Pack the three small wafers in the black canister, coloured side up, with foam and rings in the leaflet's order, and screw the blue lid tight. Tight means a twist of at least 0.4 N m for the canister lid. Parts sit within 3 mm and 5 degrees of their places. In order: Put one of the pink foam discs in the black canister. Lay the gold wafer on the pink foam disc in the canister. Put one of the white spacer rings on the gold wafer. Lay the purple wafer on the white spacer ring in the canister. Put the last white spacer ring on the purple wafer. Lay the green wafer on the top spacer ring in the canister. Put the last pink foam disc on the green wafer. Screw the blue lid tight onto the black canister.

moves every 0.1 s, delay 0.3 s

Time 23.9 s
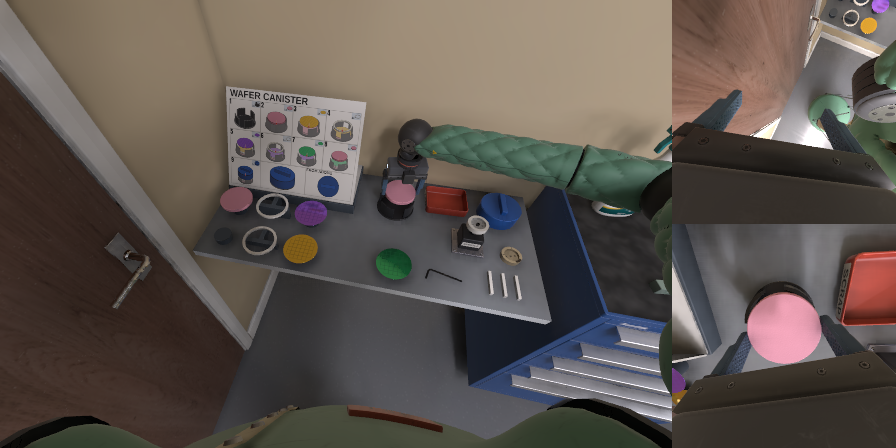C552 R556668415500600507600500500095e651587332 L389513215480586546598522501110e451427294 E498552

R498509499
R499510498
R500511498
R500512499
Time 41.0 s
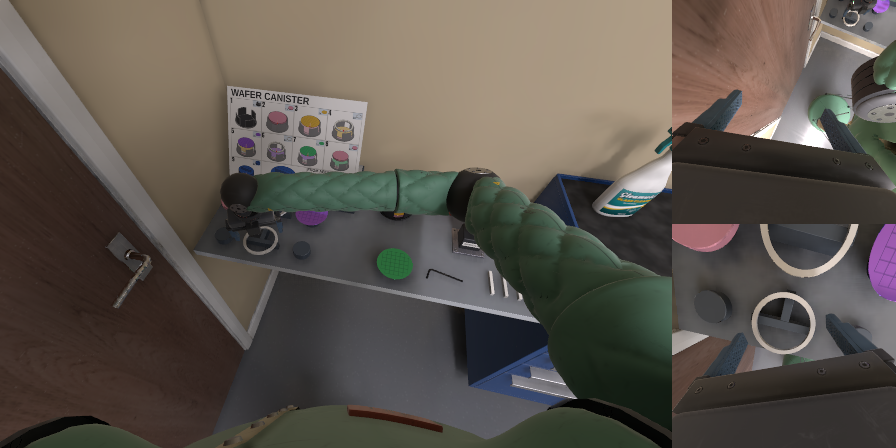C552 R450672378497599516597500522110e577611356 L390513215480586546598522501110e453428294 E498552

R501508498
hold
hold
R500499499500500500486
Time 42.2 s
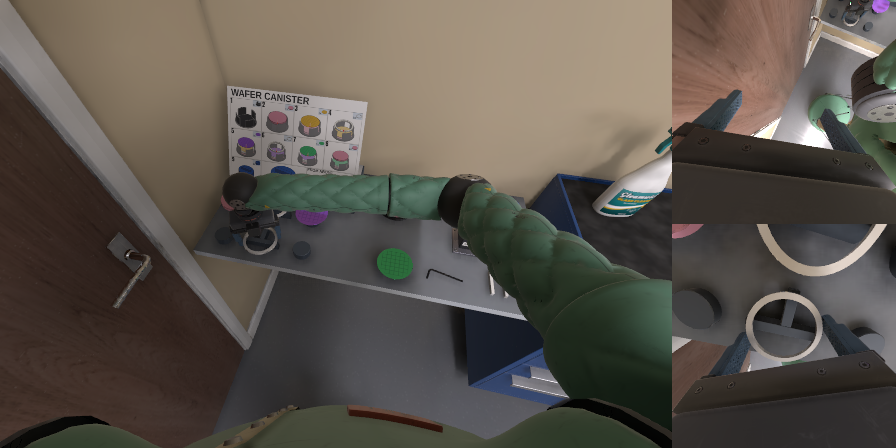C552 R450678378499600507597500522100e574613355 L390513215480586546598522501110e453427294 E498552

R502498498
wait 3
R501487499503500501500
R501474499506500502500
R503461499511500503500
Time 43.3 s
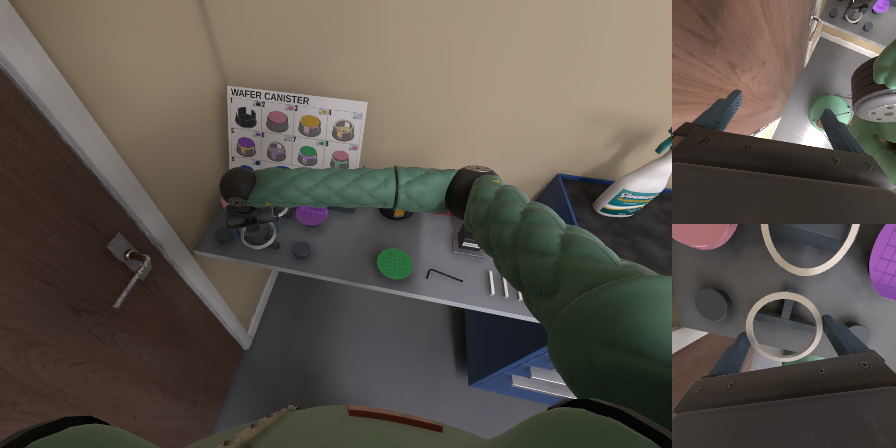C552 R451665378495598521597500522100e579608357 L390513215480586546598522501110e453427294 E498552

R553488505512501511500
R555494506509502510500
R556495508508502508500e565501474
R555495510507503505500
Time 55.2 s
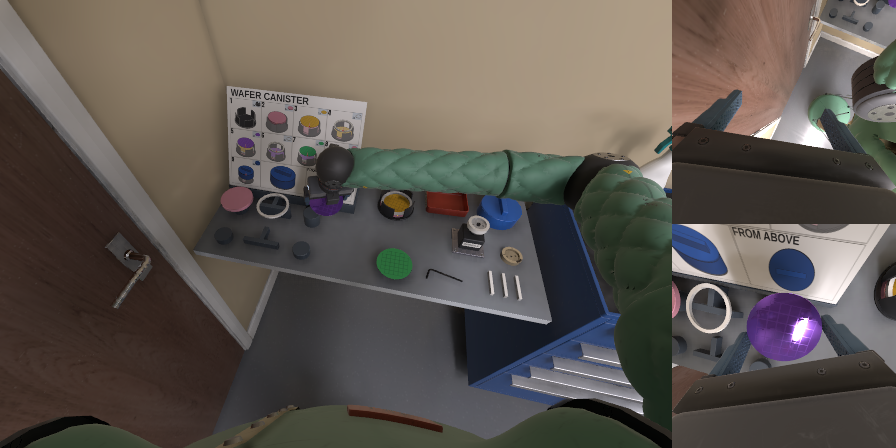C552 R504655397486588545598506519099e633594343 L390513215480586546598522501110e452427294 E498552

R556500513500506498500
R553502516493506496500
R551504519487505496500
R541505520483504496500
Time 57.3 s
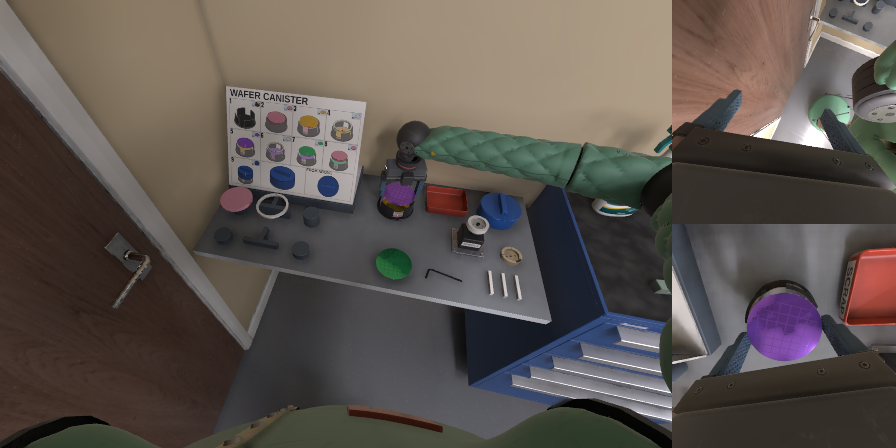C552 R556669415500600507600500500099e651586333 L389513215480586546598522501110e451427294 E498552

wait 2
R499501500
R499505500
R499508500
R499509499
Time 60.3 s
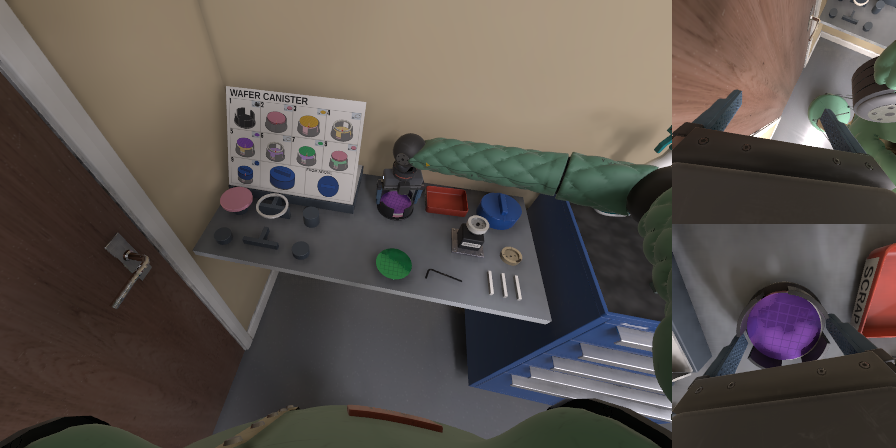C552 R555676415500600507600500500110e649589333 L389513215480586546598522501110e451427294 E498552

R479462486510499503500
R469476479516497504500
R464488476518497504500
R461491475519497504500
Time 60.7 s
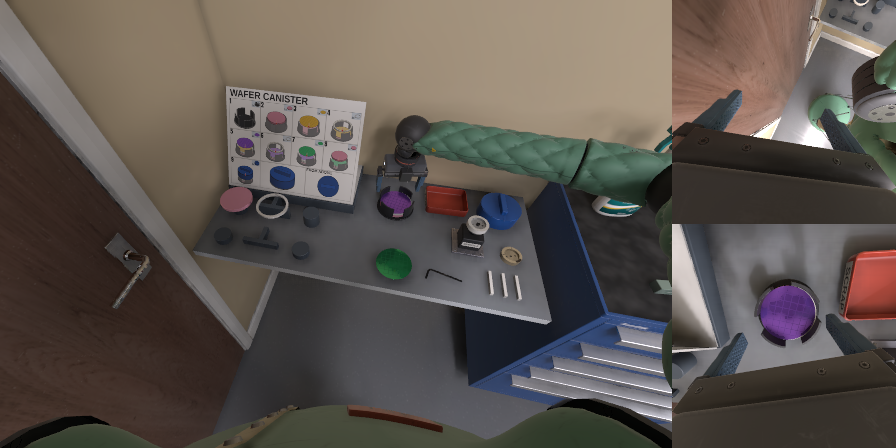C552 R551660413498599515600502501110e653583332 L389513215480586546598522501110e451427294 E498552

R457493476518497505500
R452494476517497505500
R446494477514496505500
R445495481510496505500
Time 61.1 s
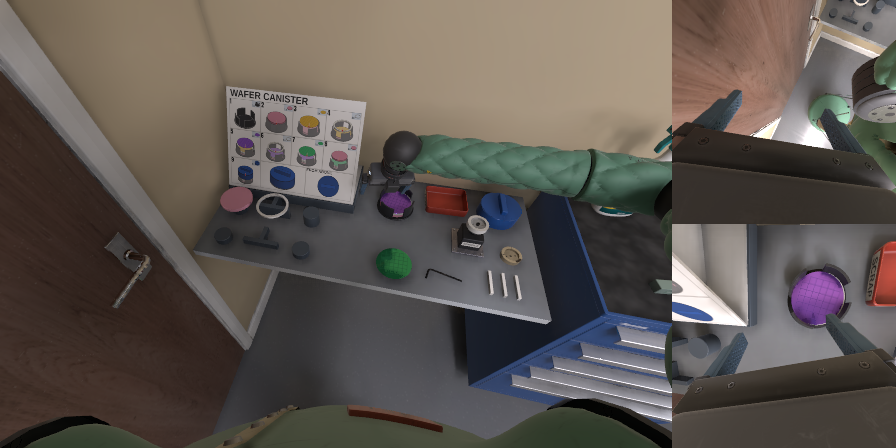C552 R535656404492591540600506506110e653587331 L389513215480586546598522501110e451428295 E498552

R441497484506495505500
R442499489503495504500
R442499494500495502500
R440500497498495500500
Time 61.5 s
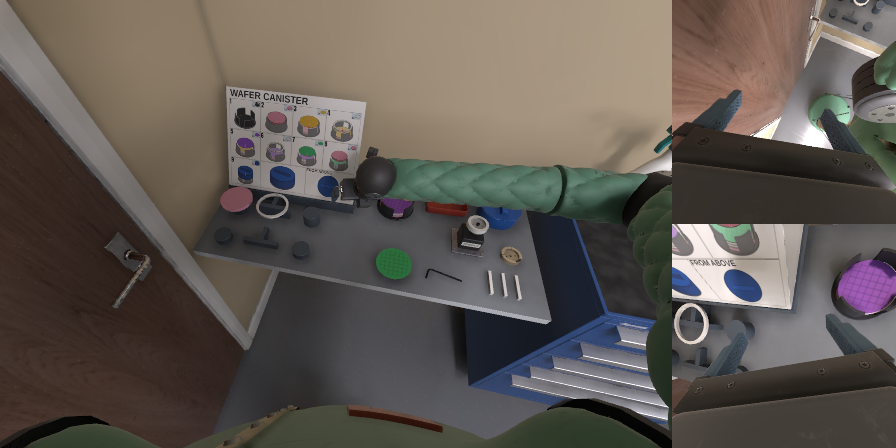C552 R513654396483583553598512513110e643596336 L389513215480586546598522501110e451428295 E498552

R441502502496496498500
R444504507495497497500
R445505512493497495500
R448506515492498492500
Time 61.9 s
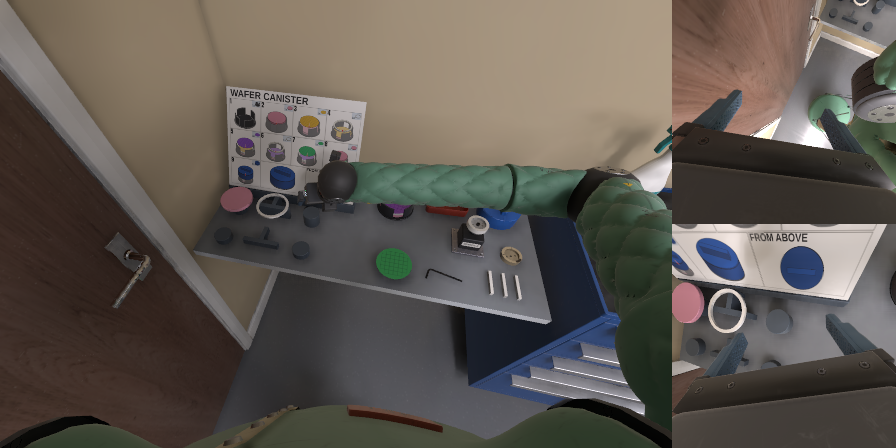C552 R489655395479584549597513519110e624600347 L390513215480586546598522501110e452428295 E498552

R452506518492498491500
R456506517493498492500
R468504514495499493500
R480502508496499496500
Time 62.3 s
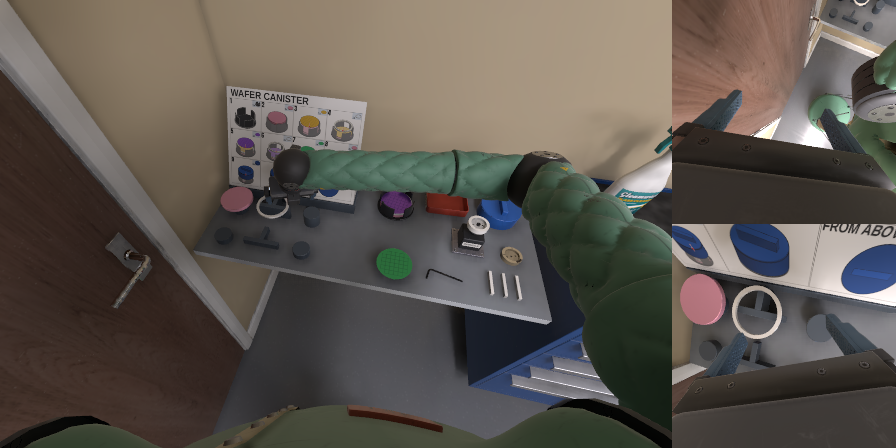C552 R468658402486591539598506521110e598598357 L390513215480586546598522501110e452427294 E498552

R492500503
R499499500500500500500
hold
R501498499
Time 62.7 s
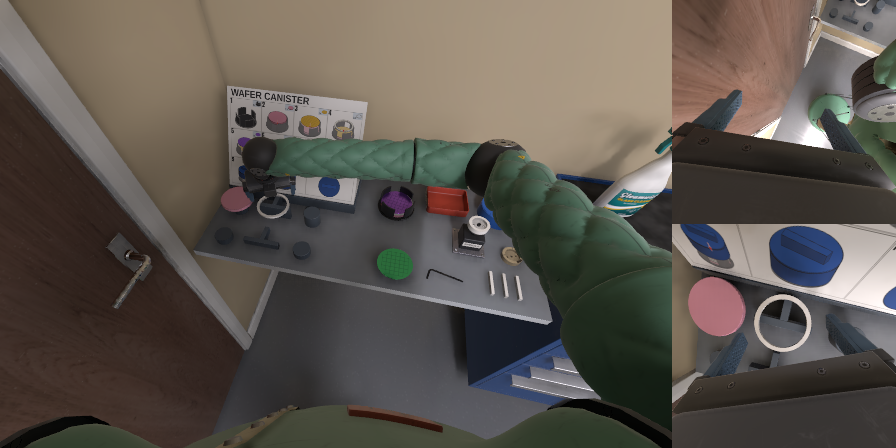C552 R458660406492594533597500523110e585597361 L390514215480586546598521501110e453427294 E498552

hold
hold
R501499499
R502498499
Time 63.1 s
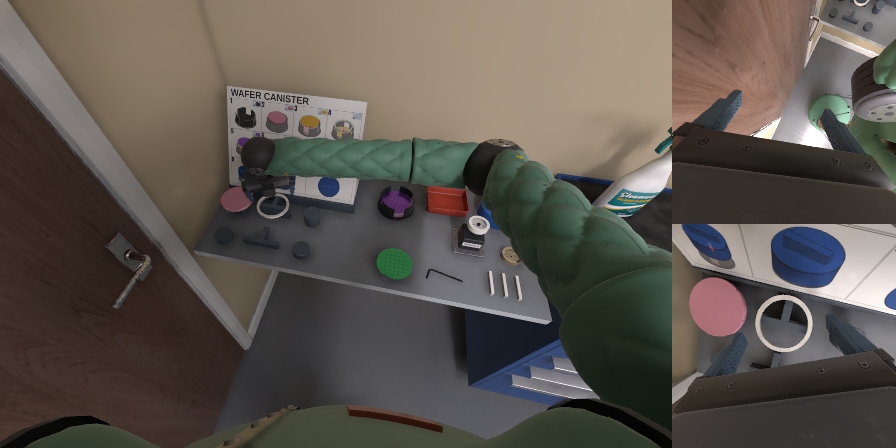C552 R457660407492594533598500522110e584597361 L390513215480586546598522501110e452427294 E498552

hold
R502498499
hold
hold
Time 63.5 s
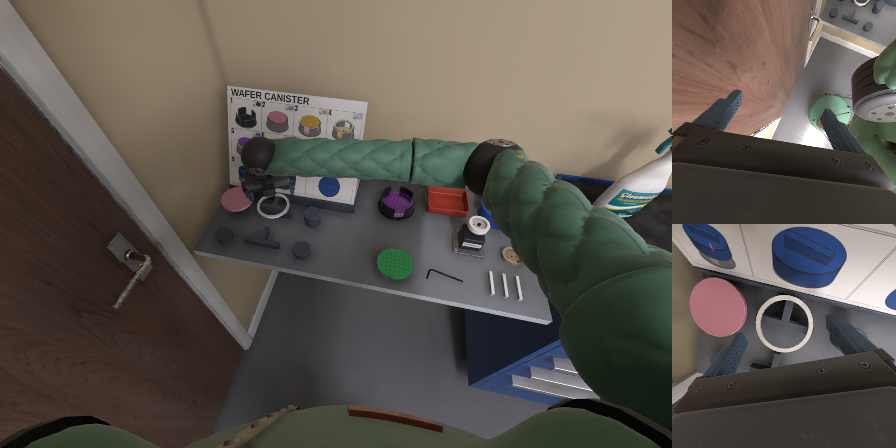C552 R458660407492594534598500522110e585597361 L390513215480586546598522501110e453427294 E498552

R500501499498500499500
R500505499495500499500
R499510500491500498500
R499514500487500497500
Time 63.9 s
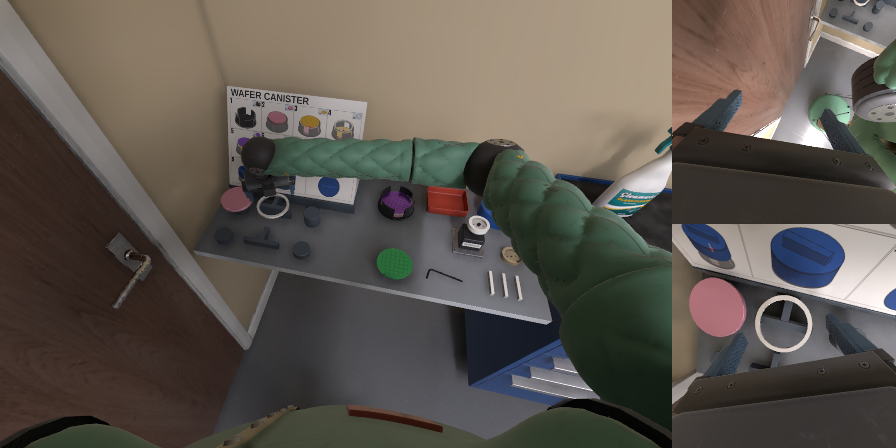C552 R458661407493594533597500522110e584597361 L390513215480586546598522501110e452427294 E498552

R498515500486500497500
R499515500487500497500
R500514499490500498500
R500513499494500499500
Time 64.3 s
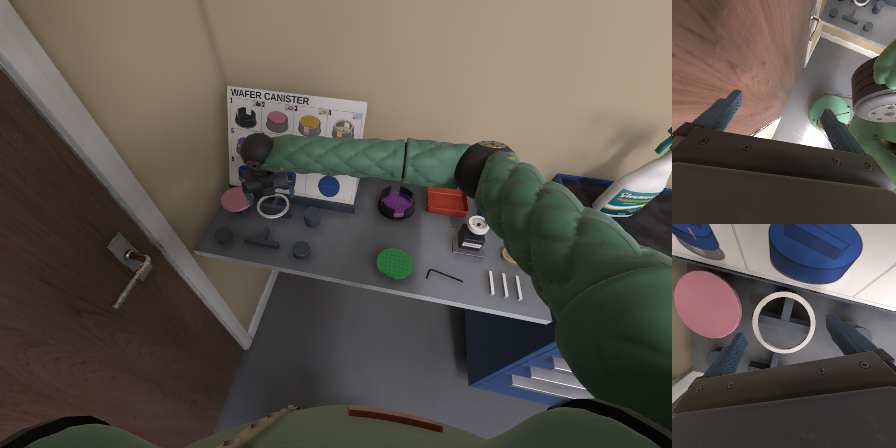C552 R457666407496599517598500522110e579598361 L390513215480586546598522501110e452427294 E498552

R501509499498500499500
R501503499
hold
R501499499500500500486
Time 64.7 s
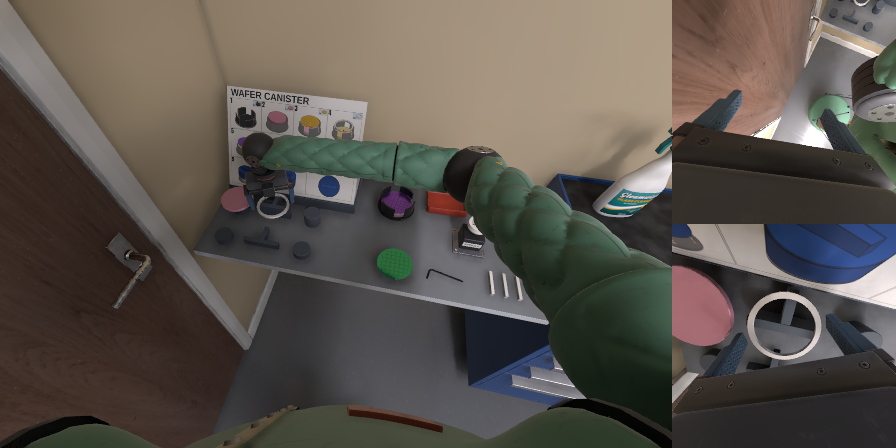C552 R457672407498600507597500522110e576601361 L390513215480586546598522501110e453427294 E498552

R501499499
hold
hold
hold
hold
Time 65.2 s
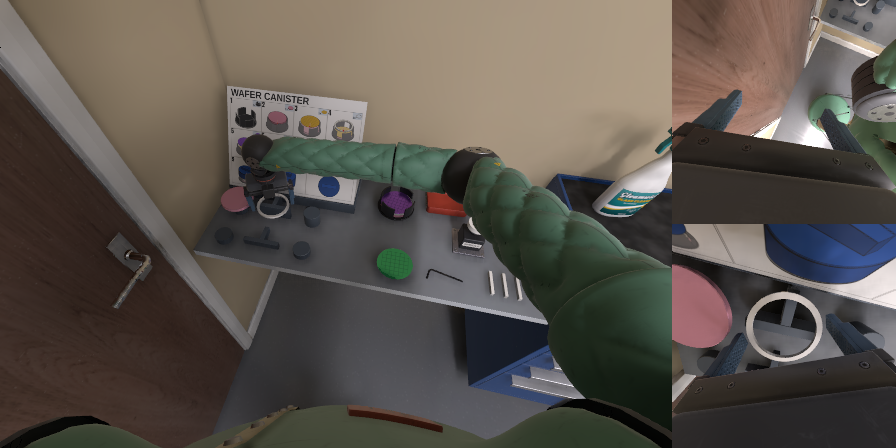C552 R457673407499600507597500522100e575601361 L390513215480586546598522501110e453427294 E498552

hold
hold
R502498499
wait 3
R501488498503500501500
R502478498507500502500e507496501
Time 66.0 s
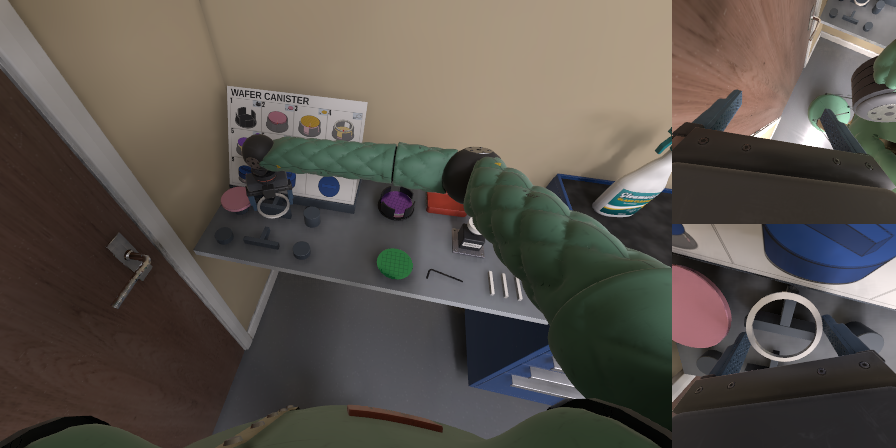C552 R457673407499600507597500522100e575601361 L390513215480586546598522501110e453427294 E498552

R503468498512500503500
R507467496516500505500
R519471491517501507500
R534479485516502510500
R545486481513502511500
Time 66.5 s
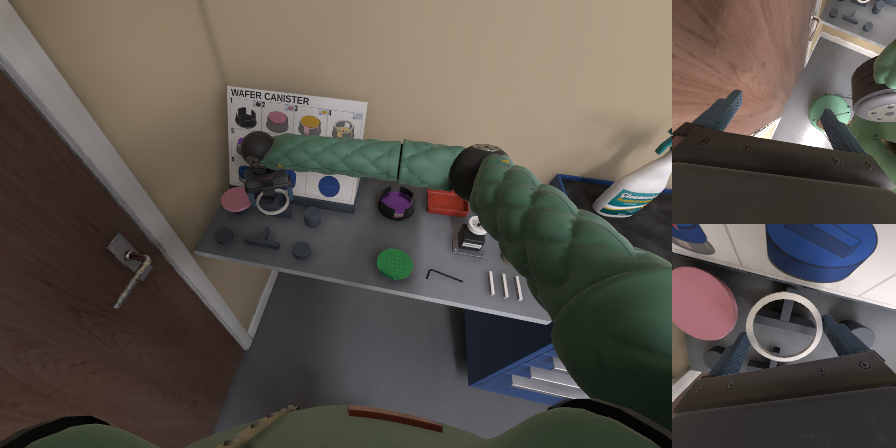C552 R458664407496598519598500522100e582597361 L390514215480586546598522501110e453427293 E498552

R551491480512502511500e567510476
R553494482510502509500e564510473
R554494486509503507500
R557495491507503504500
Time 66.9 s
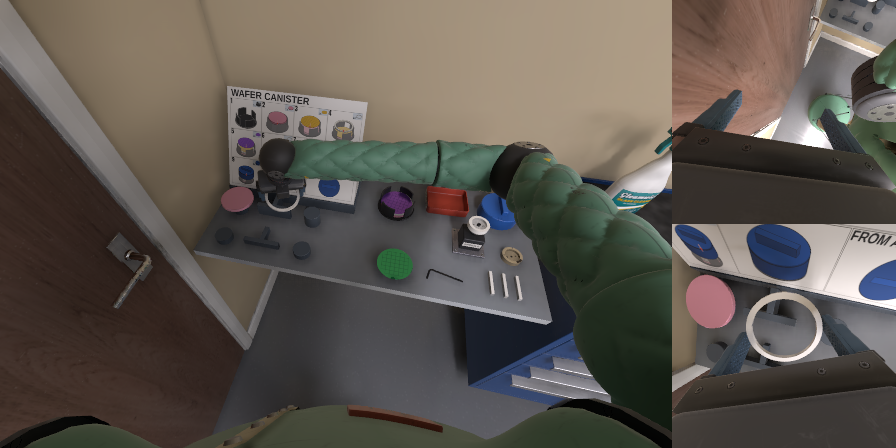C552 R472656401484590540597508521100e608598355 L390514215480586546598522501110e453427294 E498552

R558497495505504502500
R558499500503504499500
R559500504501505497500
R558499508498505496500
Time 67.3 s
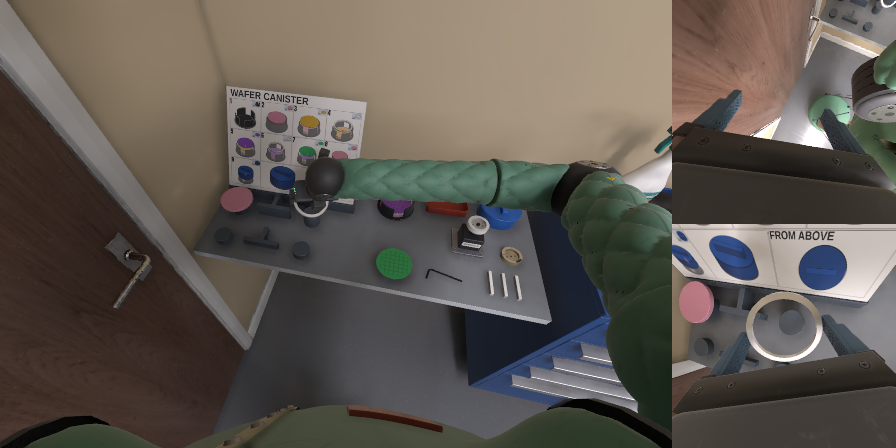C552 R494654396478583551597514518100e631598343 L390513215480586546598522501110e452427294 E498552

R558501511495505496500
R555502514490504495500
R554504519486504495500
R548504522483504495500
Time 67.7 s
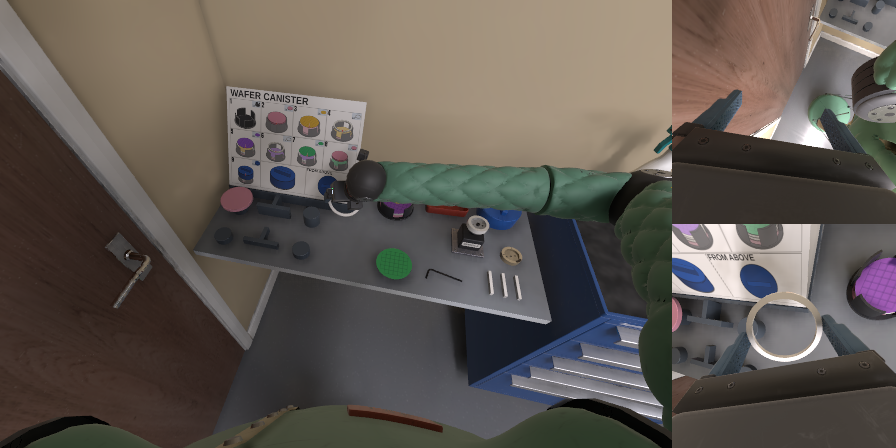C552 R518654398484584552599511512100e648592333 L390513215480586546598522501110e452428295 E498552

R542505522482503495500
R538504522481503495500
R535505520481503495500
R529510517484502496500
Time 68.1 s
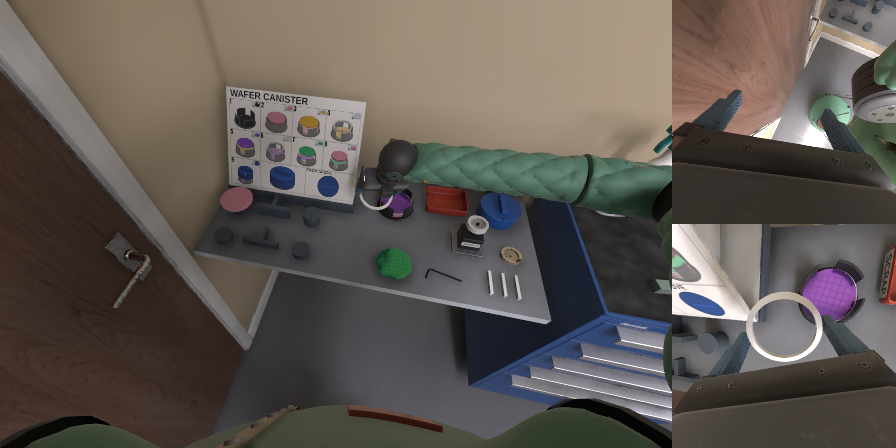C552 R539657406492593535600506504100e654585331 L389513215480586546598522501110e451428295 E498552

R522517513488501497500
R513521506494501498500
R505519501
R500511499500500499500
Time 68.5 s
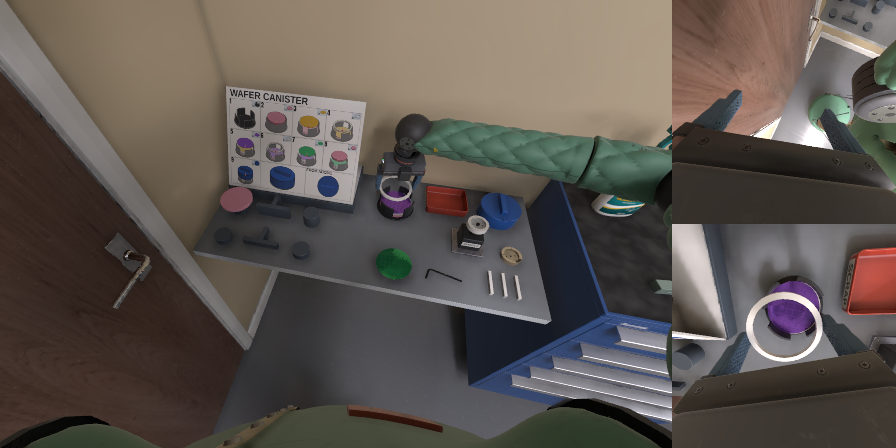C552 R553661414498599511600502500100e652583333 L389513215480586546598522501110e451427294 E498552

R498503499
hold
hold
hold
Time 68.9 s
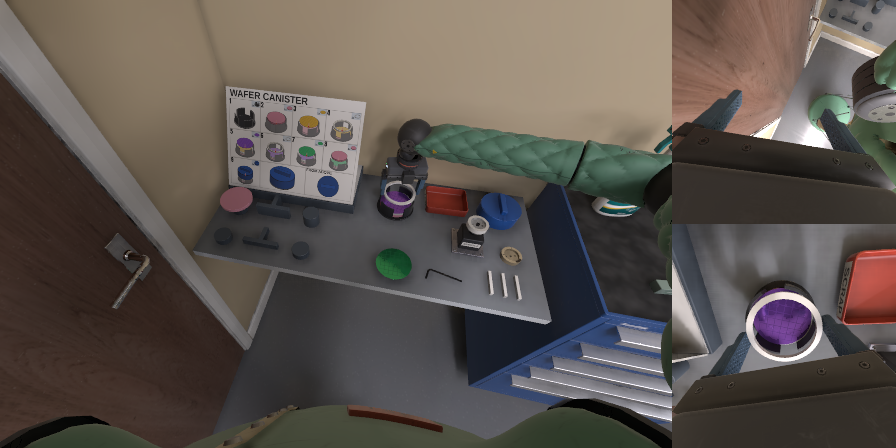C552 R556668415500600507600500500100e651585333 L389513215480586546598522501110e451427294 E498552

hold
R498498499
hold
R498498499
hold
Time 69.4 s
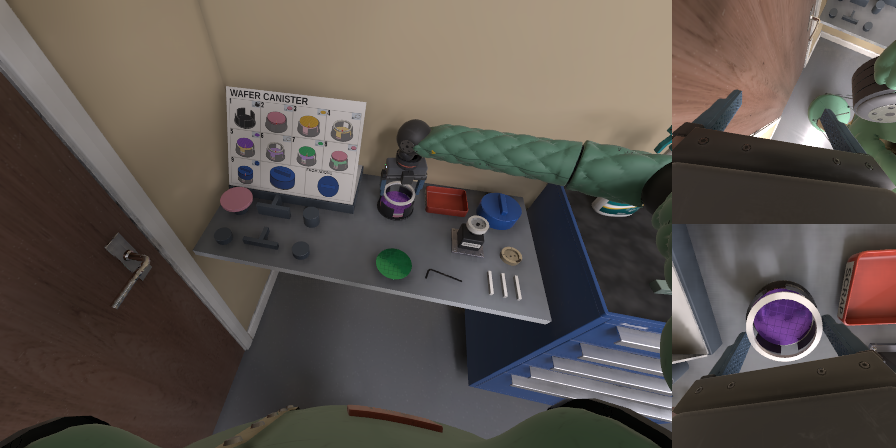C552 R556668415500600507600500500100e651585333 L389513215480586546598522501110e451427294 E498552

hold
R499502499
R499505499
R498508499
R498509499
R499510499
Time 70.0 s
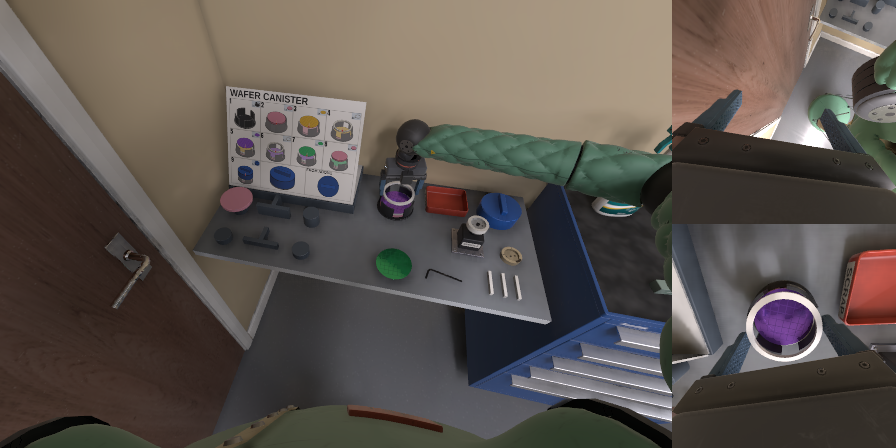C552 R555669415500600507600500500100e650585333 L389513215480586546598522501110e451427294 E498552

R500511499
R500513499
R499513499
R499508499
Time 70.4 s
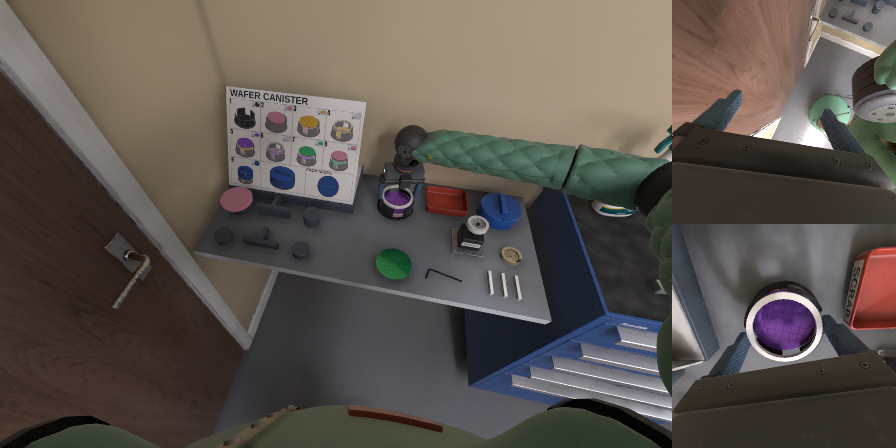C552 R555673415500600507600500500100e649588333 L389513215480586546598522501110e451427294 E498552

hold
hold
R499499499500500500510
hold
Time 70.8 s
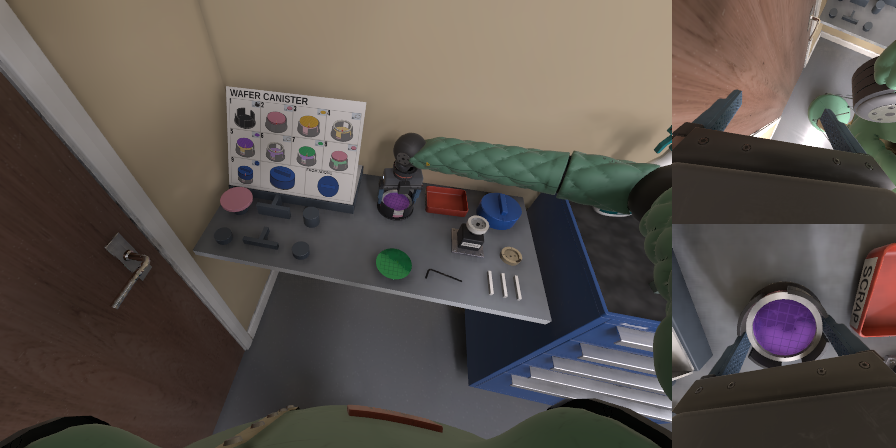C552 R555678415500600507600500500100e649589333 L389513215480586546598522501110e451427294 E498552

hold
hold
R499496499
R499486499
R499475498
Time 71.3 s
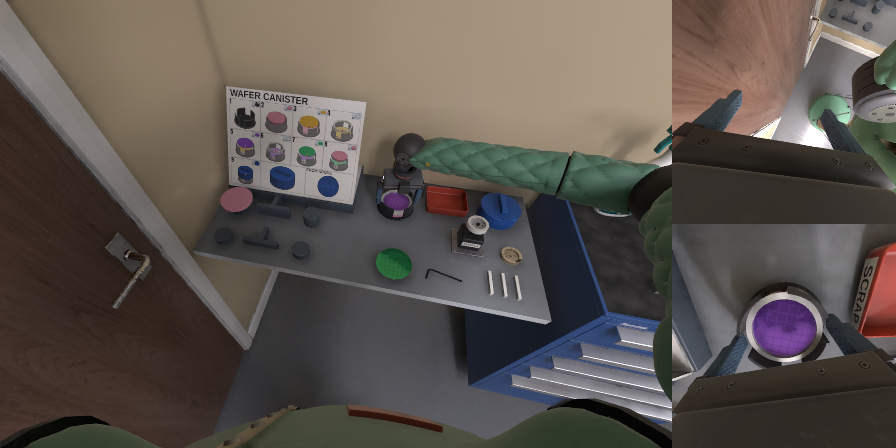C552 R555678415500600507600500500110e649589333 L389513215480586546598522501110e451427294 E498552

R499461497502500500500
R499454494504500500500
R497459486510500501500
R495470477515500502500
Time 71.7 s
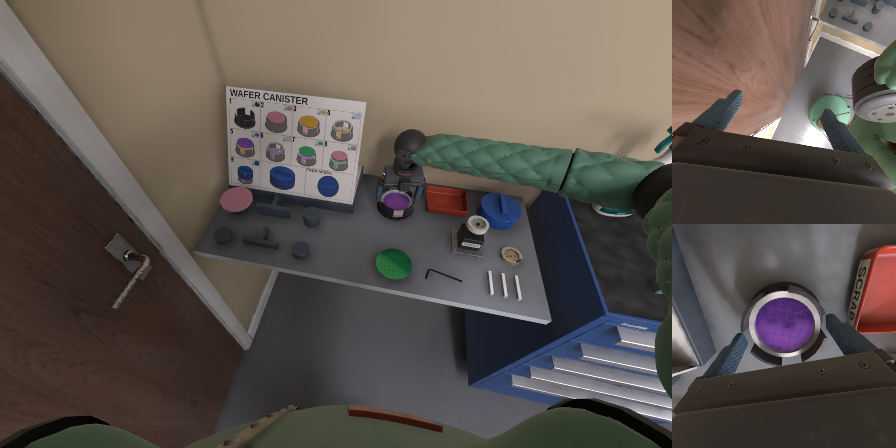C552 R555672415500600507600500500110e651586333 L389513215480586546598522501110e451427294 E498552

R495483471517500502500
R495489468517500502500
R493493460516500502500
R492495453513500502500
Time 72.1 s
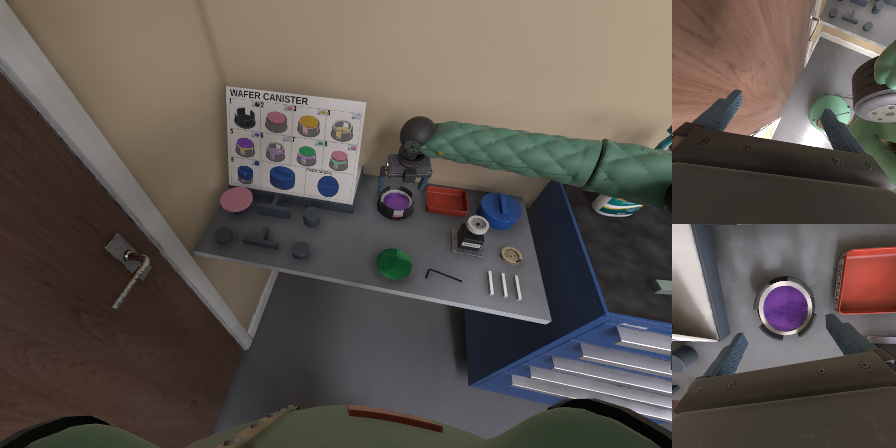C552 R554657409498597523600502500110e659582326 L389513215480586546598522501110e451427294 E498552

R491498448
R492502446e509504487
R492507446498500500500
R493514447497500499500
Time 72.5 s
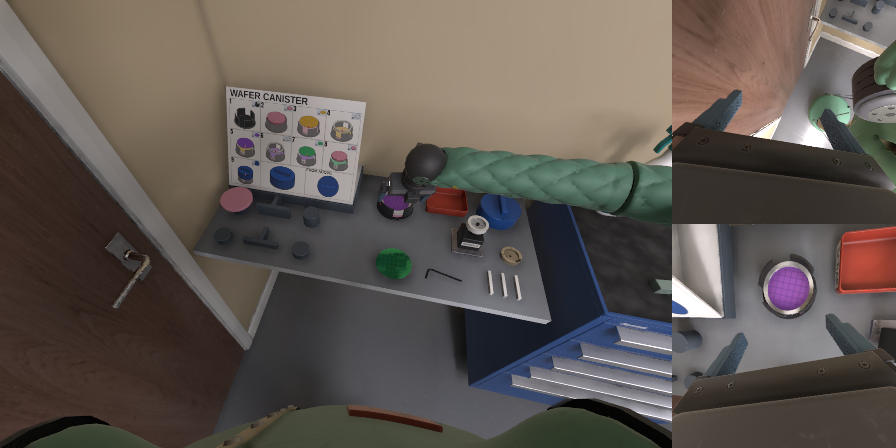C552 R551655392496591542600504500110e666584317 L389513215480586546598522501110e451428295 E498552

R494520451495500498500
R494522456494500497500
R496519467495500497500
R497513477497500498500
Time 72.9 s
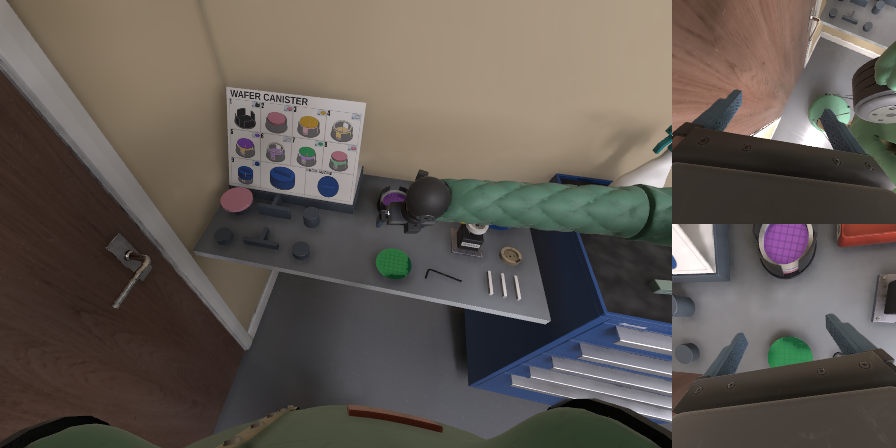C552 R548660370497591540600504500110e668588313 L389514215480586546598522501110e451428295 E498552

R498506488
R498501495
R499499498
hold
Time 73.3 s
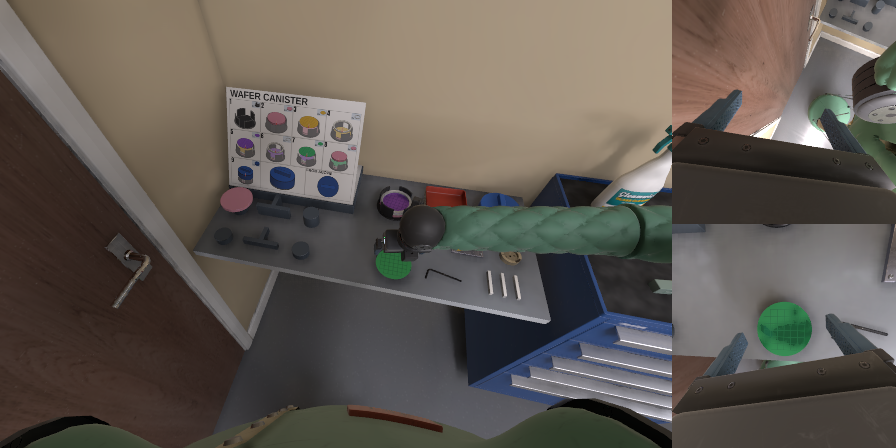C552 R547667358499594535600501500110e667592312 L389514216480586546598522501110e451428295 E498552

R499499499499500500500
R499502500496501500500
R498506500493500500500
R497511500490500499500
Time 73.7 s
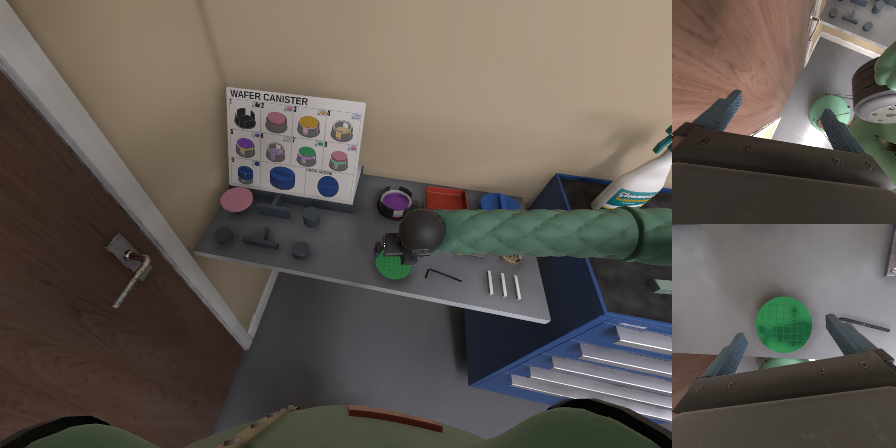C552 R547667358500594535600500500110e667592313 L389514216480586546598522501110e451428295 E498552

R497514499487500499500
R497515500486500500500
R498515500487500500500
R498515499491500500500
